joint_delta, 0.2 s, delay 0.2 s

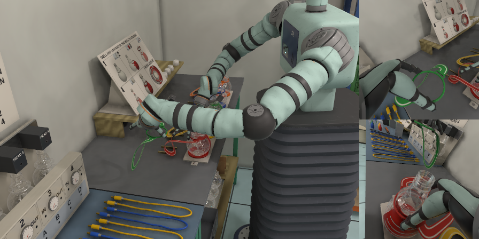R joints 40 40 -66 106 46 -51 73, 398 -27 892, -15 32 -93, 90 43 0, 81, tips 14 -1 106, 22 81 107, 4 132 82. L joints 52 48 -45 74 118 -69 18, 541 169 1015, -33 -42 -85, -85 52 8, 81, tips 10 -1 106, 23 -79 107, 4 -129 85. Torso joints 361. Base. Camera 419 1180 1596, 3 -88 -47, -100 -1 -5

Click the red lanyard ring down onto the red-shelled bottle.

R502502501507505490505499t500510501i499495501m500500500 L500500500501500500500496t501492501i499505501 B500500500
